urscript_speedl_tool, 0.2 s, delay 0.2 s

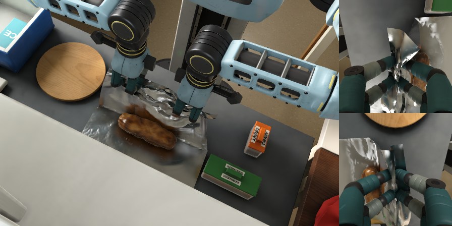R -12 735 434, 0 100 0, 42 0 91, 0, tips 19 -9 128, 19 5 127, -19 7 128, -19 -7 128. L 125 734 373, 0 100 0, -42 0 -91, 0, tips 19 9 128, 19 -6 127, -19 -7 128, -19 7 128. Base. Camera 834, 9 90 43, 99 -11 0

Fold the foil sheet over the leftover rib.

speedl(in_tool([0.002, -0.051, -0.004, 0.00, 0.00, 0.00]), a=5) # right
rq_move(255) # right
set_thumb([0.000, 0.000, 0.000]) # right
set_index([0.000, 0.000, 0.000]) # right
set_middle([0.000, 0.000, 0.000]) # right
set_ring([0.000, 0.000, 0.000]) # right
speedl(in_tool([0.001, 0.047, -0.008, 0.00, 0.00, 0.00]), a=5) # left
rq_move(255) # left
set_thumb([0.000, 0.000, 0.000]) # left
set_index([0.000, 0.000, 0.000]) # left
set_middle([0.000, 0.000, 0.000]) # left
set_ring([0.000, 0.000, 0.000]) # left
set_base([0.000, 0.000, 0.00])
